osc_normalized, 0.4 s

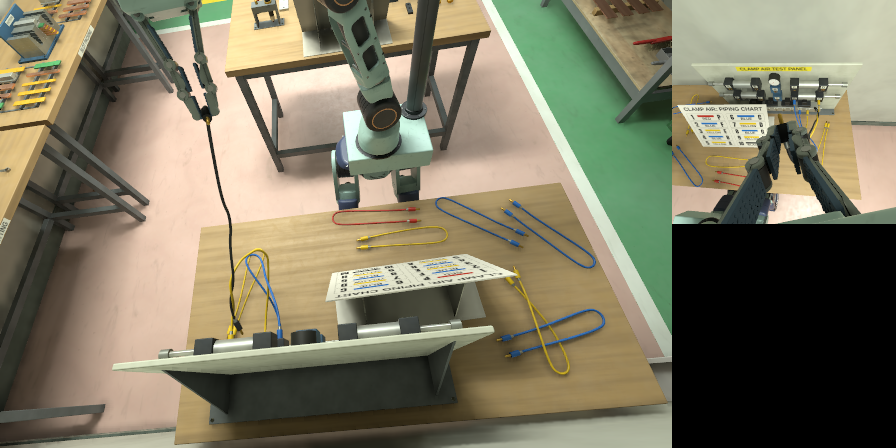R 341 -314 643, 60 9 -79, 27 -96 9, 13. Base. Camera 737 -106 967, -46 -6 -89, 8 99 -11

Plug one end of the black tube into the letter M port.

[0.026, -0.032, 0.317, -0.006, -0.104, -0.298, 0.99, 0.000, 0.000, 0.000]
